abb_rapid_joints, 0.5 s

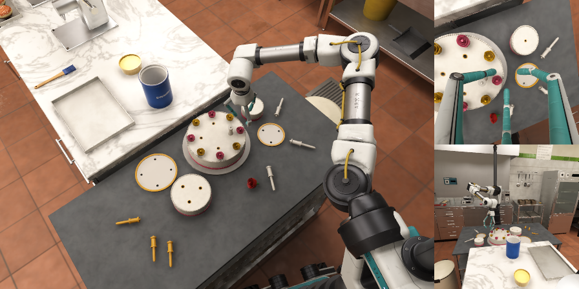R joints 67 126 -89 97 -88 73 1, 105 -716 155, -13 -12 -98, -87 48 6, 56, tips 0 -34 199, 30 17 199, -29 17 200. Torso joints 441. Base. Camera 398 22 1258, -12 -50 -86, -96 28 -3
MoveAbsJ [66.9,125.8,-89.2,96.8,-88.4,73.5,0.9], vmax, fine, tool0;
g_MoveTo 55.6;
Set_thumb [0.0,-34.2,199.4];
Set_index [29.8,17.4,199.4];
Set_middle [-29.3,17.1,199.5];
Set_torso [440.5];
Set_base [0.0,0.0,0.0];

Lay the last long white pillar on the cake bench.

MoveAbsJ [71.1,121.8,-90.8,92.4,-80.8,72.3,2.8], vmax, fine, tool0;
g_MoveTo 55.8;
Set_index [30.7,17.7,199.6];
Set_middle [-29.4,17.0,199.5];
Set_base [0.2,0.0,0.0];
